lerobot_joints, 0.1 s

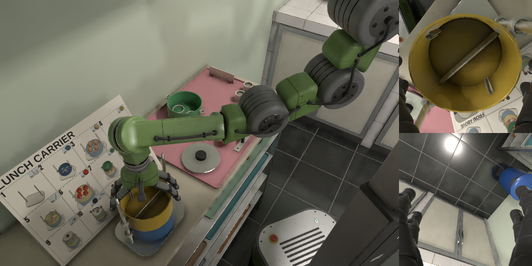R joints 32 -23 74 60 123 144 27, 408 -397 201, 0 0 -100, 42 91 0, 126, tips 18 -74 147, 18 74 147, -18 74 147, -18 -74 147. L joints 83 6 51 40 139 120 -45, 141 681 133, -1 0 -100, 20 98 0, 126, tips 18 87 139, 18 -87 138, -18 -88 138, -18 87 139. Torso joints 846. Base. Camera -333 711 859, 64 -26 -72, -37 -93 0
{"right_j1.pos": 31.6, "right_j2.pos": -23.2, "right_j3.pos": 73.6, "right_j4.pos": 60.4, "right_j5.pos": 123.3, "right_j6.pos": 143.9, "right_j7.pos": 26.6, "right_grip.pos": 100, "right_thumb_x.pos": 18.4, "right_thumb_y.pos": -73.8, "right_thumb_z.pos": 146.7, "right_index_x.pos": 18.4, "right_index_y.pos": 73.7, "right_index_z.pos": 146.7, "right_middle_x.pos": -18.4, "right_middle_y.pos": 73.7, "right_middle_z.pos": 146.7, "right_ring_x.pos": -18.4, "right_ring_y.pos": -73.7, "right_ring_z.pos": 146.7, "left_j1.pos": 82.8, "left_j2.pos": 6.2, "left_j3.pos": 51.2, "left_j4.pos": 39.5, "left_j5.pos": 139.0, "left_j6.pos": 119.6, "left_j7.pos": -44.8, "left_grip.pos": 100, "left_thumb_x.pos": 18.2, "left_thumb_y.pos": 87.1, "left_thumb_z.pos": 138.7, "left_index_x.pos": 18.4, "left_index_y.pos": -87.0, "left_index_z.pos": 138.5, "left_middle_x.pos": -18.4, "left_middle_y.pos": -87.6, "left_middle_z.pos": 138.0, "left_ring_x.pos": -18.4, "left_ring_y.pos": 87.1, "left_ring_z.pos": 138.6, "t1.pos": 845.9, "forward.pos": 0.0, "left.pos": 0.0, "turn_left.pos": 0.0}

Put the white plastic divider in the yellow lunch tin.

{"right_j1.pos": 31.6, "right_j2.pos": -23.2, "right_j3.pos": 73.2, "right_j4.pos": 60.6, "right_j5.pos": 123.5, "right_j6.pos": 143.6, "right_j7.pos": 26.9, "right_grip.pos": 100, "right_thumb_x.pos": 18.4, "right_thumb_y.pos": -73.8, "right_thumb_z.pos": 146.7, "right_index_x.pos": 18.4, "right_index_y.pos": 73.6, "right_index_z.pos": 146.7, "right_middle_x.pos": -18.4, "right_middle_y.pos": 73.6, "right_middle_z.pos": 146.7, "right_ring_x.pos": -18.4, "right_ring_y.pos": -73.6, "right_ring_z.pos": 146.7, "left_j1.pos": 82.8, "left_j2.pos": 5.1, "left_j3.pos": 55.8, "left_j4.pos": 37.8, "left_j5.pos": 137.5, "left_j6.pos": 122.4, "left_j7.pos": -46.5, "left_grip.pos": 100, "left_thumb_x.pos": 18.2, "left_thumb_y.pos": 87.0, "left_thumb_z.pos": 138.9, "left_index_x.pos": 18.4, "left_index_y.pos": -86.9, "left_index_z.pos": 137.9, "left_middle_x.pos": -18.4, "left_middle_y.pos": -88.3, "left_middle_z.pos": 137.6, "left_ring_x.pos": -18.4, "left_ring_y.pos": 87.6, "left_ring_z.pos": 138.8, "t1.pos": 847.6, "forward.pos": 0.0, "left.pos": 0.0, "turn_left.pos": 0.0}
